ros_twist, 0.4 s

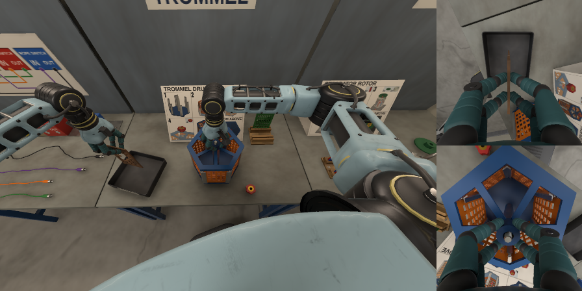R 438 -121 208, 1 0 -100, -19 98 -1, 12, tips 19 -16 130, 19 13 130, -19 12 130, -19 -15 130. L 520 239 241, 0 0 -100, 83 -56 0, 0, tips 19 6 131, 19 -8 130, -19 -8 130, -19 6 130. Base. Camera 122 -23 694, 52 -18 -83, -33 -94 0

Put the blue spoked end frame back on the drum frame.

right_twist: {linear: {x: 0.000, y: 0.001, z: -0.007}, angular: {x: 0.00, y: 0.00, z: 0.00}}
right_gripper: {position: 0.000}
right_thumb: {thumb_x: 0.000, thumb_y: 0.000, thumb_z: 0.000}
right_index: {index_x: 0.000, index_y: 0.000, index_z: 0.000}
right_middle: {middle_x: 0.000, middle_y: 0.000, middle_z: 0.000}
right_ring: {ring_x: 0.000, ring_y: 0.000, ring_z: 0.000}
left_twist: {linear: {x: 0.000, y: 0.000, z: 0.000}, angular: {x: 0.00, y: 0.00, z: 0.00}}
left_gripper: {position: 0.000}
left_thumb: {thumb_x: 0.000, thumb_y: 0.000, thumb_z: 0.000}
left_index: {index_x: 0.000, index_y: 0.000, index_z: 0.000}
left_middle: {middle_x: 0.000, middle_y: 0.000, middle_z: 0.000}
left_ring: {ring_x: 0.000, ring_y: 0.000, ring_z: 0.000}
cmd_vel: {linear: {x: 0.000, y: 0.000}, angular: {z: 0.000}}
